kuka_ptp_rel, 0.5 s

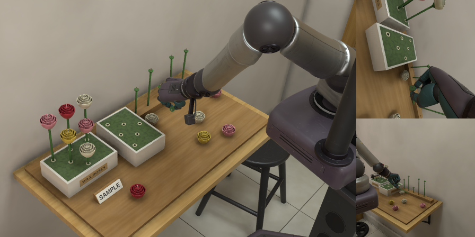R joints -83 57 -43 120 18 -15 -3, 442 238 894, 31 -42 -85, 78 62 -2, 0, tips 15 37 124, 16 54 126, 7 44 69, -10 41 61, -21 40 55. Torso joints 757. Base. Camera -476 985 1848, 58 -49 -65, -59 -80 7

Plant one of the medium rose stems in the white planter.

PTP_REL {A1 34.06, A2 -16.27, A3 30.20, A4 -2.57, A5 -18.07, A6 6.50, A7 4.16}
SET_thumb({thumb_x -0.2, thumb_y 1.0, thumb_z -0.7})
SET_index({index_x 0.7, index_y -1.7, index_z 0.2})
SET_ring({ring_x 0.1, ring_y 0.4, ring_z -1.1})
